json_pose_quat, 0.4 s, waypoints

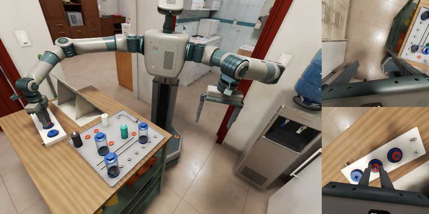R 632 -589 58, 0 0 -100, -93 -36 0, 30. L 587 345 298, 0 0 -100, 0 -100 0, 128. Base. Camera 1125 201 727, -79 -15 -60, -24 97 8
{"right": {"position": [0.632, -0.589, 0.058], "rotation": [0.001, 0.826, -0.563, 0.000], "gripper": 0.030}, "left": {"position": [0.587, 0.345, 0.298], "rotation": [0.000, -1.000, 0.000, 0.001], "gripper": 0.128}, "base": [0.000, 0.000, 0.000]}

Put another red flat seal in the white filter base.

{"right": {"position": [0.632, -0.589, 0.057], "gripper": 0.024}}
